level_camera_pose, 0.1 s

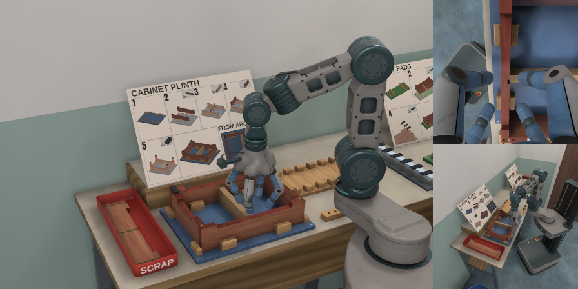R 95 770 1243, 0 100 0, 33 0 95, 58, tips 0 -38 158, 38 0 157, 0 38 157, -39 0 157. Base. Camera 885, 0 44 90, 100 1 0
R524692561500600500533500595058t500500500i500500500m500500500r500500500 B500500500

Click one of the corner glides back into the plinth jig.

R524693561500600500533500595096t500474504i538500502m500525504r459500502
